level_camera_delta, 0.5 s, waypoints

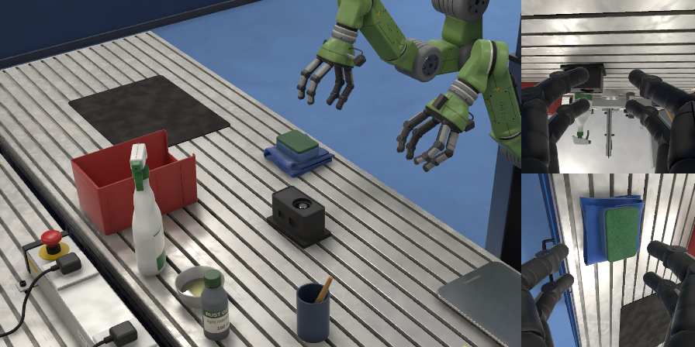R 115 913 1822, -35 90 -26, -74 -44 -51, 78, tips 18 -47 147, 18 47 147, -18 47 147, -18 -47 147. L 297 914 1542, -62 71 -34, 49 0 -87, 39, tips 18 28 147, 18 -28 147, -18 -28 147, -18 28 147. Camera 1055, -2 52 85, 100 3 0

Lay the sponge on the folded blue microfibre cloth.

done
